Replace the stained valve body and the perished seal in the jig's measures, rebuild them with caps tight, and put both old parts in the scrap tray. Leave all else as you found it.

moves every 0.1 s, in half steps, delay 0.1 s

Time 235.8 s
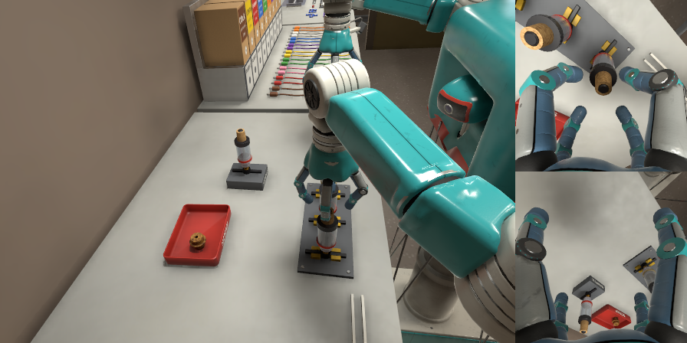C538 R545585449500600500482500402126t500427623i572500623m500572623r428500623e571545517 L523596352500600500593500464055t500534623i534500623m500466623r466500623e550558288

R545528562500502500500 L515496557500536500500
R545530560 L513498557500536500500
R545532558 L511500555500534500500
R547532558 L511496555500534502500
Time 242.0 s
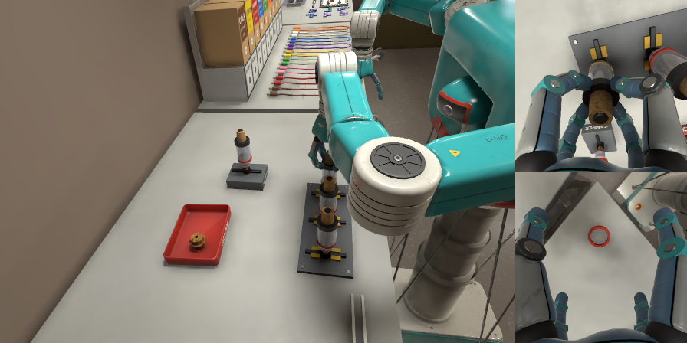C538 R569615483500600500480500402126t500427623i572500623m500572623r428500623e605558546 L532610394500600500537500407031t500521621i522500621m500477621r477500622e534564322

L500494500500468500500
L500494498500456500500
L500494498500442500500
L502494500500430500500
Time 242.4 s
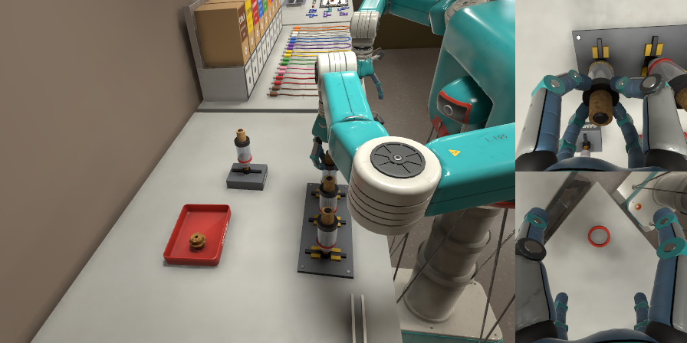C538 R569615483500600500480500402126t500427623i572500623m500572623r428500623e605558546 L532610394500600500559500419031t500521621i522500621m500477621r477500622e534564322

L502494500500416500500
L502494500500404500500t500473483i462500472m500539471r539500471
L502496500500396500500t500478488i468500480m500533479r533500479
L502496500500394500500t500479489i470500482m499532481r532500481
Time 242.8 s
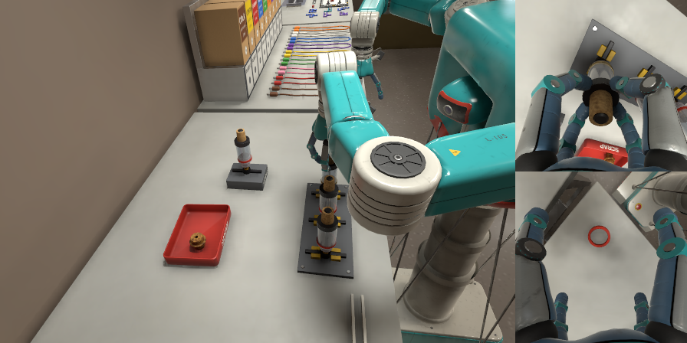C538 R569615483500600500480500402126t500427623i572500623m500572623r428500623e605558546 L532610394501600500596500471031t500521621i522500621m500476622r477500622e534564322

L502496500500394500500
L502496500500394502500r532500480
L502498498500394502500
L502498498500394500500
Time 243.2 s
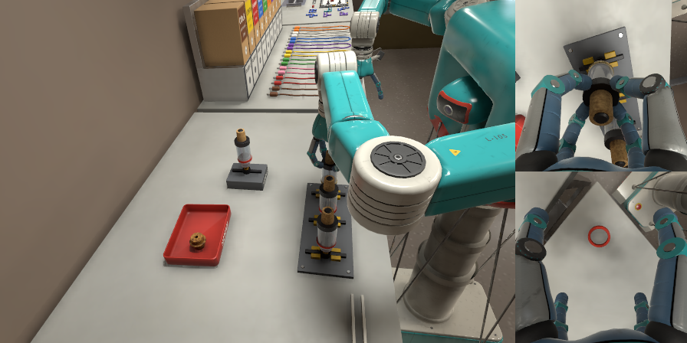C538 R569615483500600500480500402126t500427623i572500623m500572623r428500623e605558546 L532610394500600500588500548032t500522622i522500622m500476622r477500622e534564322

L502496498500392500500
L502496500500392500500t500479488m499532480
L502496500500394500500m499532480
L502496500500394500500m499532480
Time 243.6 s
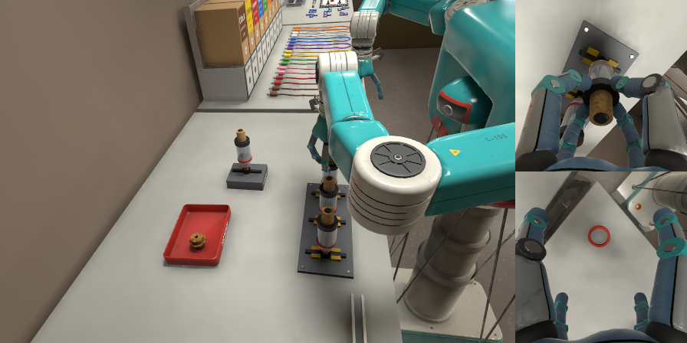C538 R569615483500600500480500402126t500427623i572500623m500572623r428500623e605558546 L532610394500600500528500596032t500522622i522500622m500476622r477500622e534564322

L502496498500394500500m499532480
L504496499500394500500
L504496499500394500500
L502496498500394500500
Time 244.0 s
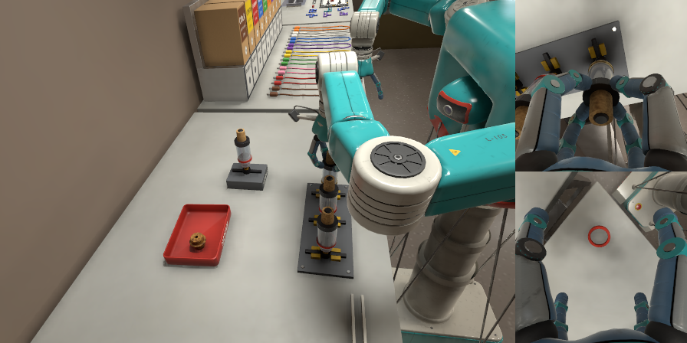C538 R569615483500600500480500402126t500427623i572500623m500572623r428500623e605558546 L532610394500600500452500588032t500522622i522500622m500477622r477500622e534564322

L502498498500394500500
L502498498500394500500
L502498500498394498500
L502498500498394498500t500476485i466500477m499535476r536500475
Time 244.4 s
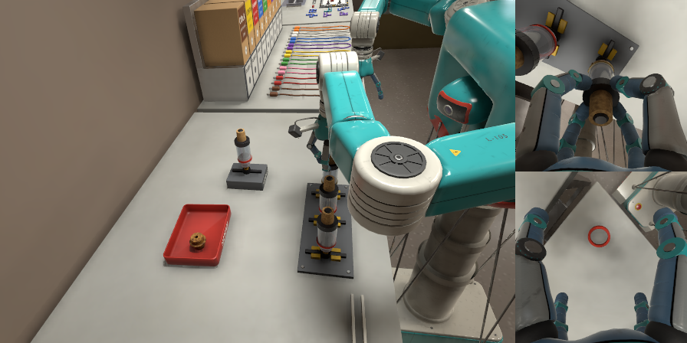C538 R569615483500600500480500402126t500427623i572500623m500572623r428500623e605558546 L532610394499600500404499528032t500522622i522500622m500476622r477500622e534564322

L502500500500394500500t500473483i463500473m499539472r539500471
L502500498500394500500t500471480i460500468m499541467r542500466
L502498498500398500500m499541467
L502498500500410500500m499541467
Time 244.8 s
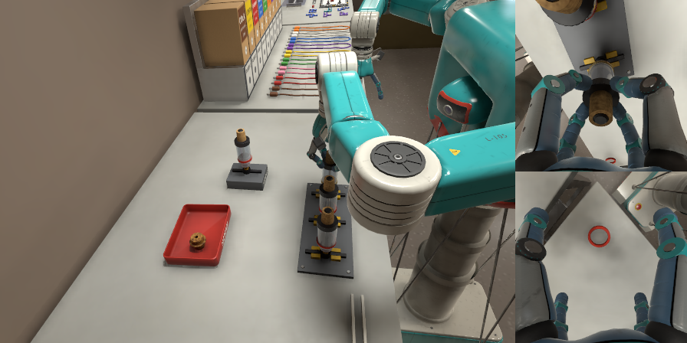C538 R569615483500600500480500402126t500427623i572500623m500572623r428500623e605558546 L532610394500600500412500452031t500521621i522500621m500477621r477500622e534564322

L502496500500424500500m499541467
L502496500500436500500t500474483i463500473m499539471r539500471
L502496500500450500500t500474484i464500474m499538472r538500472
L504494501500464500500t500480489i470500482m499532480r532500480
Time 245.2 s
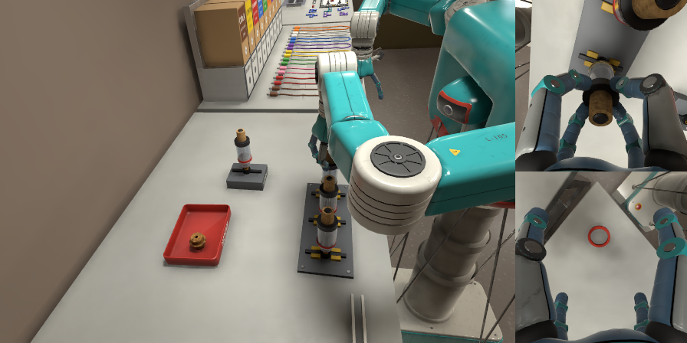C538 R569615483500600500480500402126t500427623i572500623m500572623r428500623e605558546 L532610394500600500449500414031t500521621i522500622m500477622r477500622e534564322

L504494501500476500500m499532480
Lm499532480
Lt500479489m499532480
hold
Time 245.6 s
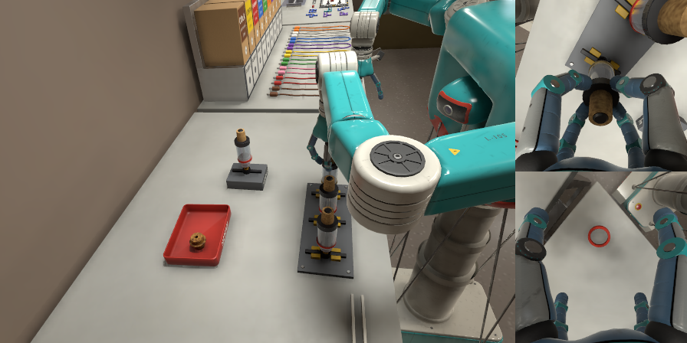C538 R569615483500600500480500402126t500427623i572500623m500572623r428500623e605558546 L532610394500600500462500408032t500522622i522500622m500477622r477500622e534564322

hold
Lt500489495i483500492m499518492r518500492
Lt500500499i499500500m500501500r501500500
Lt500501500i501500500m500499500r499500500
Lt500502500i502500500m500498500r498500500
Lt500503500i503500500m500497500r497500500
Lt500508500i509500500m500492500r492500500
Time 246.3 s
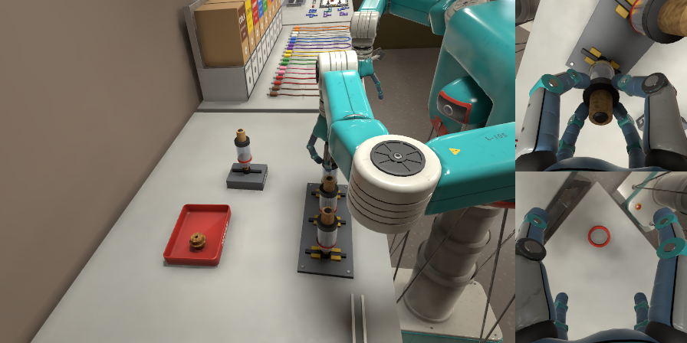C538 R569615483500600500480500402126t500427623i572500623m500572623r428500623e605558546 L532609394500600500462500408038t500525622i525500622m500474622r474500623e534564322

Lt500508501r492500500
Lt500506501
Lt500503501i504500501m500497501
hold
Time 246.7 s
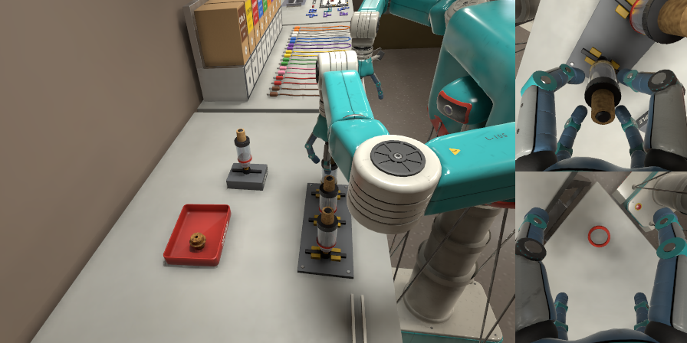C538 R569615483500600500480500402126t500427623i572500623m500572623r428500623e605558546 L532610394500600500462500408053t500533623i533500623m500466623r466500623e534564322

Lt500501500
Lt500501500
L500496498500506500500
L502498498500516500500
L502498500500530500500
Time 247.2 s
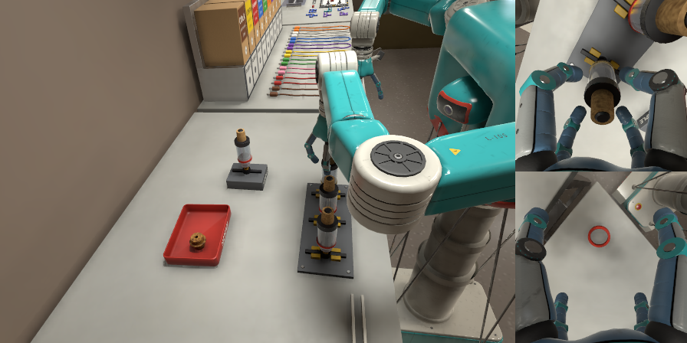C538 R569615483500600500480500402126t500427623i572500623m500572623r428500623e605558546 L532610394500600500457500410056t500534623i535500623m500465623r466500623e534564322

L502496500500544500500
L500496500500558500500
L500496500500570500500
L500496500500584500500
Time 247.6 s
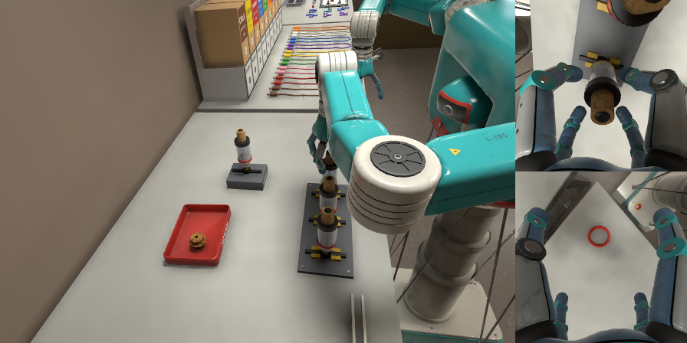C538 R569615483500600500480500402126t500427623i572500623m500572623r428500623e605558546 L532610394500600500424500435056t500534623i535500623m500465623r466500623e534564322

L502496500500598500500
L502496500500606500500
L502496500500608500500
L502498498500608500500
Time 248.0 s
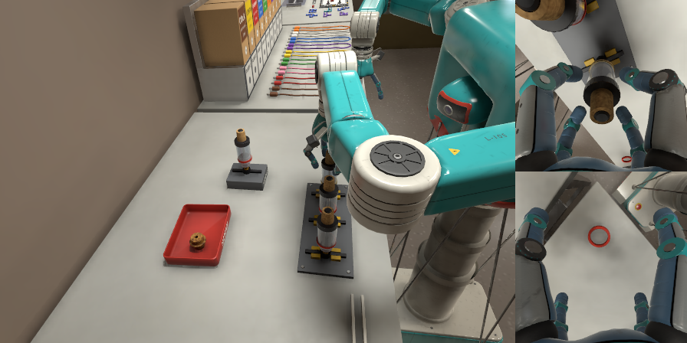C538 R569615483500600500480500402126t500427623i572500623m500572623r428500623e605558546 L532610394500600499400500505056t500534623i535500623m500465623r466500623e534564322

L502498498500608500500
L502498500500608500500
L500496500500610500500
L500496500500610500500
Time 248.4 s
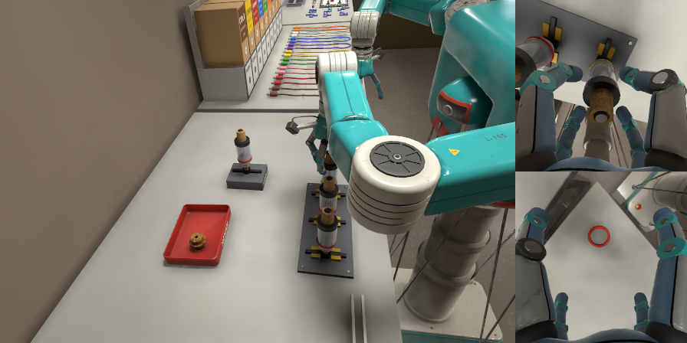C538 R569615483500600500480500402126t500427623i572500623m500572623r428500623e605558546 L532610394500600499435500576056t500534623i535500623m500465623r465500623e534564322

L502496498502608500500
L504496499502608500500
L502496500500608500500
L500496500500608500500
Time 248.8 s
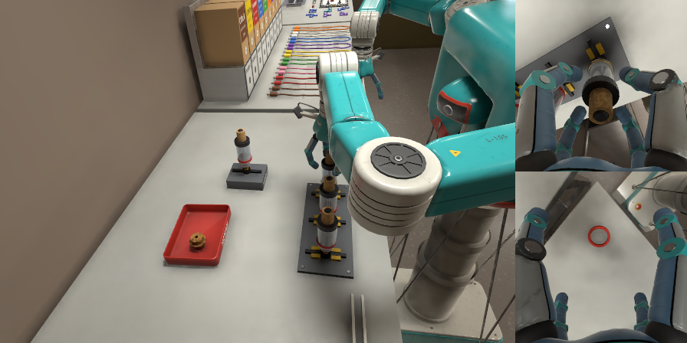C538 R569615483500600500480500402126t500427623i572500623m500572623r428500623e605558546 L532610394500600500509500600056t500534623i535500623m500465623r465500623e534564322

R502496500 L500496500500608500500
L502496498500610500500
L502496498500610500500
L502496500500608500500
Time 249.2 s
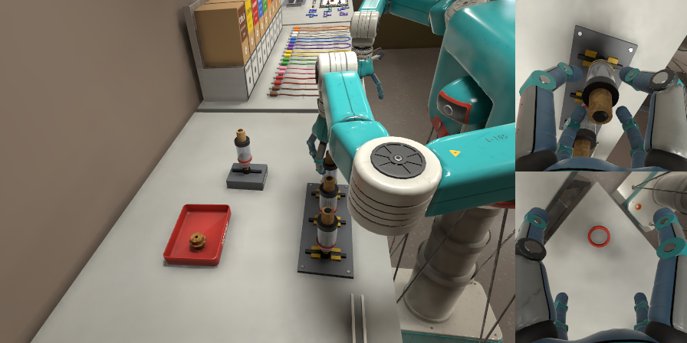C538 R570615483500600500480500402126t500427623i572500623m500572623r428500623e605558546 L532610394500600500578500562056t500534623i535500623m500465623r465500623e534564322

L502498500500608500500
L502498500500610500500
L502498500500608500500
L500496500500608500500
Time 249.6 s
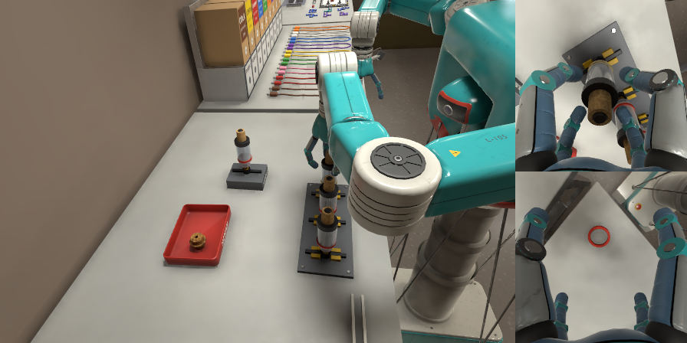C538 R569615483500600500480500402126t500427623i572500623m500572623r428500623e605558546 L532610394500600500599500487056t500534623i535500623m500465623r465500623e534564322

L500496500500608500500
L502496498500602500500
L502496498500592500500
L502496498500580500500
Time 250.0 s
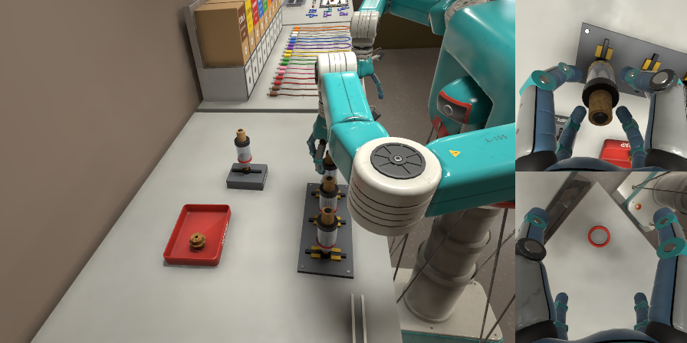C538 R569615483500600500480500402126t500427623i572500623m500572623r428500623e605558546 L532610394500600500563500423056t500534623i535500623m500465623r465500623e535564322

L500496500500566500500
L500496500500550500500
L502496498500536500500
L502496498500524500500
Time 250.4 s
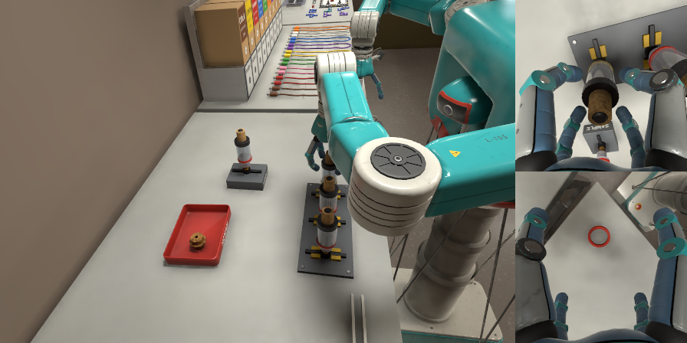C538 R569615483500600500480500402126t500427623i572500623m500572623r428500623e605558546 L532610394501600500529500404056t500534623i535500623m500465623r465500623e534564322

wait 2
L502496500
hold
Lt500492500i491500500m500509500r508500500
Lt500488500i487500500m500512500r511500500
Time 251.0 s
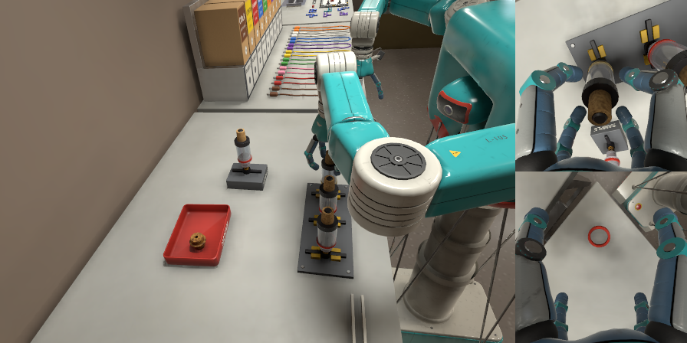C538 R569615483500600500480500402126t500427623i572500623m500572623r428500623e605558546 L532610394501600500524500403055t500534623i534500623m500466623r466500623e534564322

Lt500488500i487500499m500513499r511500500
Lt500495500i494500499m500506499r510500500
Lt500499500i499500500m500502500r500500501
Lt500486494i480500491m500521491r518500492
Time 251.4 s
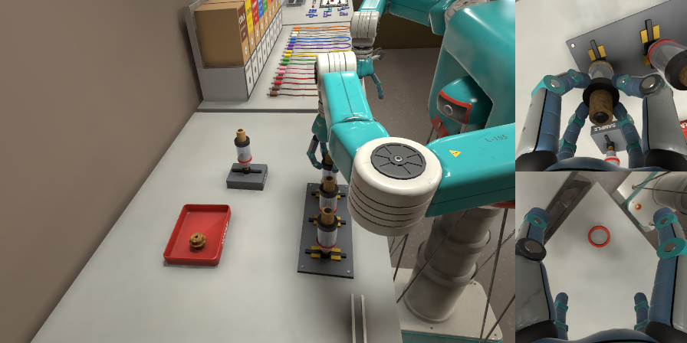C538 R569615483500600500480500402126t500427623i572500623m500572623r428500623e605558546 L532610394501600500524500403036t500524624i525500624m500475624r475500624e535564322

Lt500474485i464500477m500536477r534500478
Li465500477m500536476r534500477
Lt500475485r534500478
hold
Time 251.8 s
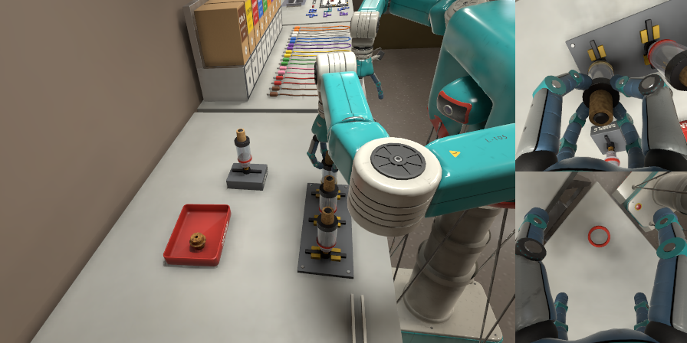C538 R569615483500600500480500402126t500427623i572500623m500572623r428500623e605558546 L532610394501600500524500403032t500522623i522500623m500477623r477500622e534564322

Lr533500479
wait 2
L502496500500490500500
L502496500500476500500
L502494500500462502500
L502494500500450502500
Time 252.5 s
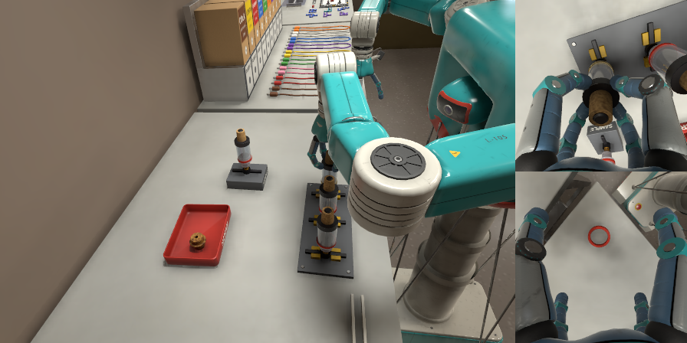C538 R569615483500600500480500402126t500427623i572500623m500572623r428500623e605558546 L532610394501600500535500407032t500522623i522500623m500477623r477500622e534564322

L502496500500436500500
L502496500500422500500
L502496500500408500500
L502496500500398500500
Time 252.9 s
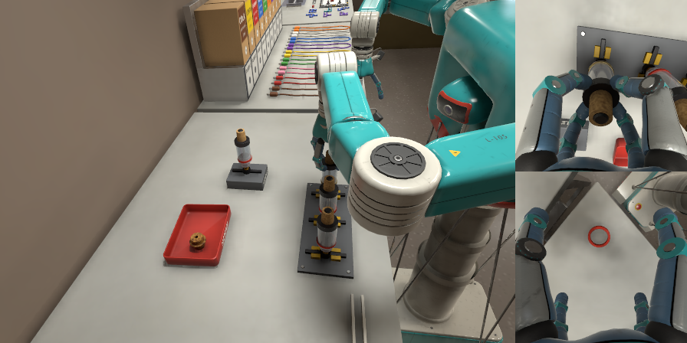C538 R569615483500600500480500402126t500427623i572500623m500572623r428500623e605558546 L532610394500600500577500436032t500522623i522500623m500477623r477500622e534564322

L502496498500392500500
L500496498500390500500
L500496498500392500500
L502496498500392500500
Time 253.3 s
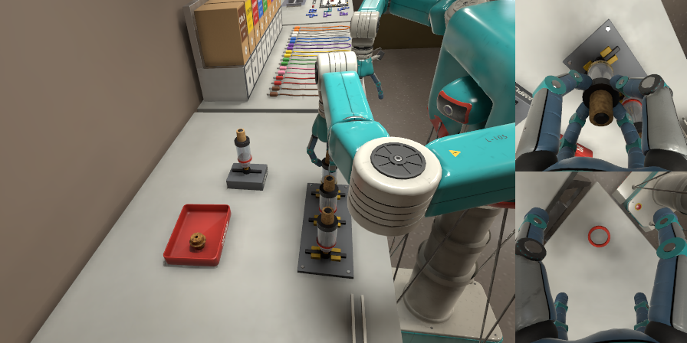C538 R569615483500600500480500402126t500427623i572500623m500572623r428500623e605558546 L532610394500600500599500510032t500522623i522500623m500477623r477500622e535564322

L502496498500390500500
L502496500500390502500
L502496500500392500500e500490502
L502496500500392500500
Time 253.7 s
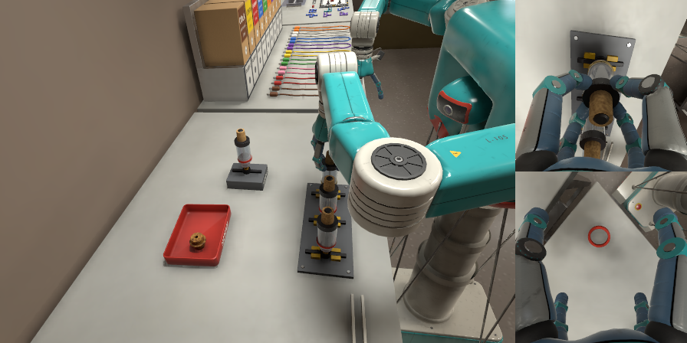C538 R569615483500600500480500402126t500427623i572500623m500572623r428500623e605558546 L532610394500600501562500579032t500522622i522500623m500477623r477500622e535563322

L500496500498390500500
L502496500498390500500
L502496500500392500500
L502496498500392500500
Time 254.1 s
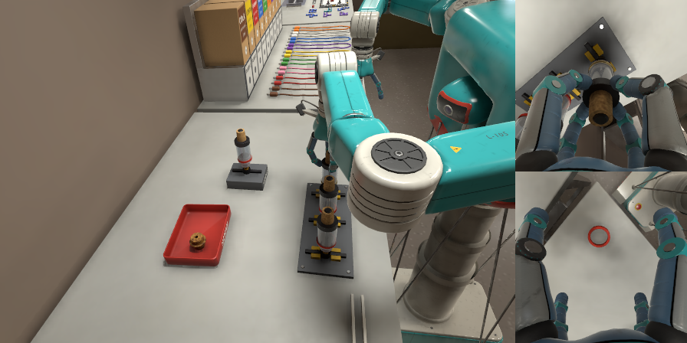C538 R569615483500600500480500402126t500427623i572500623m500572623r428500623e605558546 L532610394500600500486500599032t500522622i522500623m500477623r477500622e534563322

L502496498500390500500
L502496498500390500500
L504496501500392500500
L504496501500392500500
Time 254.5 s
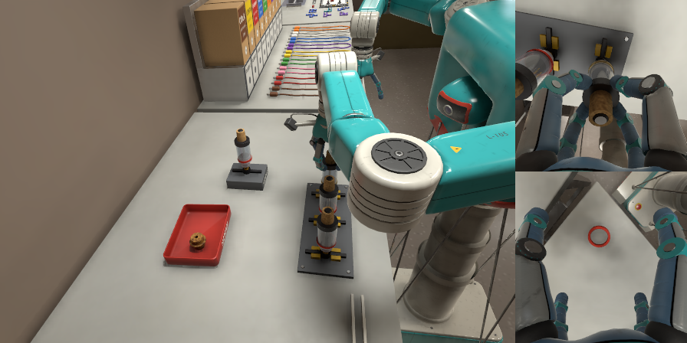C538 R569615483500600500480500402126t500427623i572500623m500572623r428500623e605558546 L532610394500600500419500558032t500522622i522500623m500477623r477500622e534563322

L502496500500392500500
L502496498500390500500
L502496498500390500500
L502496500500394498500
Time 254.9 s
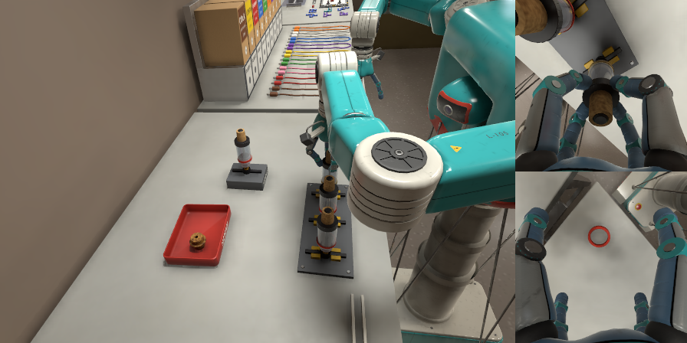C538 R569615483500600500480500402126t500427623i572500623m500572623r428500623e605558546 L532610394500600500402500481032t500522622i522500623m500477623r477500622e534562322

L502496502500402498500
L502498502500414500500
L502496500500428500500
L502496498500442500500
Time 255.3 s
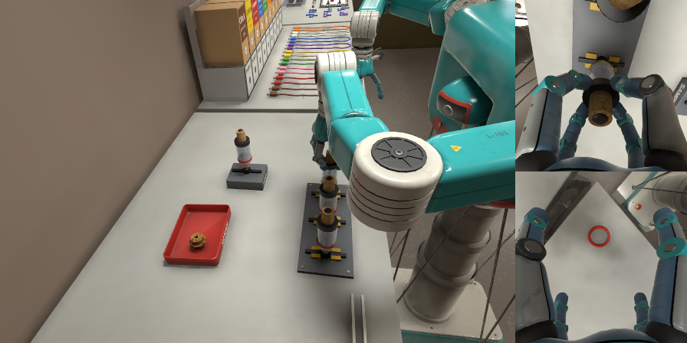C538 R569615483500600500480500402126t500427623i572500623m500572623r428500623e605558546 L532610394500600500436500423032t500522622i522500623m500477623r477500622e534562322

L502496498500456500500t500474484i464500476m500537475r535500476
L502496498500468500500
hold
L502496500500496500500
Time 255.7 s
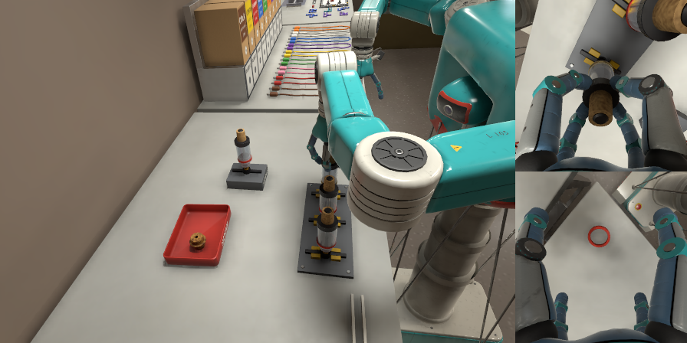C538 R569615483500600500480500402126t500427623i572500623m500572623r428500623e605558546 L532610394500600500461500408032t500522622i522500623m500477623r477500622e534562322

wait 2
Lt500486493i480500490m500521490r520500490
Lt500501500i499500500m500501500r501500500
Lt500501500i501500500m500499500r499500500
Lt500502500i502500500m500498500r498500500
Lt500503500i503500500m500497500r497500500
Lt500508500i509500500m500493500r493500500
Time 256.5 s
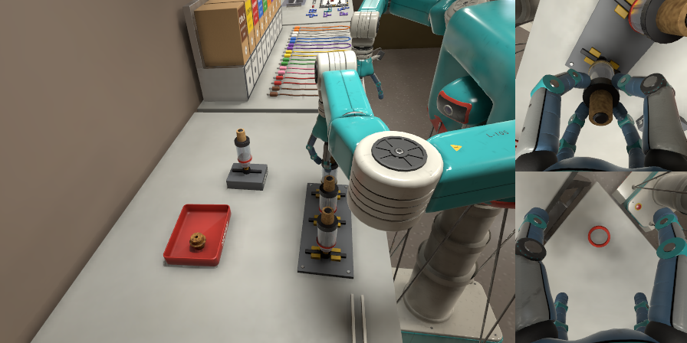C538 R569615483500600500480500402126t500427623i572500623m500572623r428500623e605558546 L532610394500600500461500408038t500525623i525500623m500474623r474500623e534562322

Lt500509500i510500500m500491500r491500500
Lm500493500r494500500
hold
Li501500500m500499500
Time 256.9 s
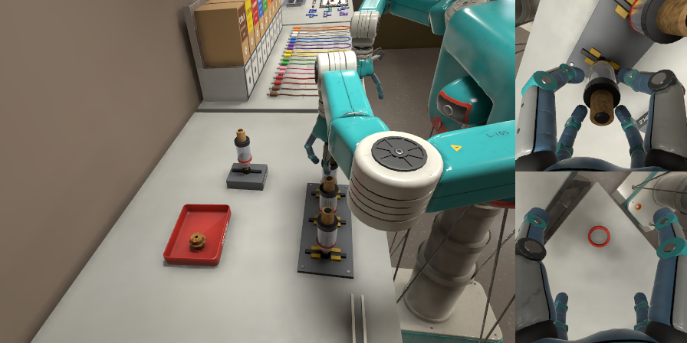C538 R569615483500600500480500402126t500427623i572500623m500572623r428500623e605558546 L532610394500600500461500408055t500534623i534500623m500466623r466500623e534562322

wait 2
L502496498500504500500
L502496498500516500500
L502496500500530500500
L502496500500544500500
